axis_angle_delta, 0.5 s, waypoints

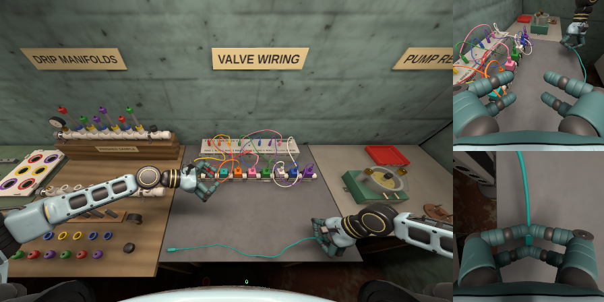R 250 -330 28, -3 30 -95, 100 8 -1, 0, tips 19 -7 107, 19 7 107, -19 4 107, -19 -4 107. L 409 31 175, 20 -90 -38, -98 -22 1, 39, tips 19 28 112, 19 -27 112, -19 -27 111, -19 27 112. Base. Head 0 49. Camera 130 -1 649, 66 0 -75, 0 -100 0

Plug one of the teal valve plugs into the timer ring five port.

right position: 10.2 16.0 8.7; rotation: 0.99 0.12 0.10 35.3; thumb: 0.0 1.5 -1.4; index: 0.0 -2.1 -2.3; middle: 0.0 -2.1 -2.5; ring: 0.0 2.1 -2.5
left position: -2.1 -7.3 -1.0; rotation: -0.97 -0.23 -0.04 21.8; gripper: 3.9; thumb: 0.0 0.0 0.0; index: 0.0 0.1 -0.1; middle: 0.0 0.0 0.0; ring: 0.0 -0.1 -0.1
base: 0.0 0.0 0.0
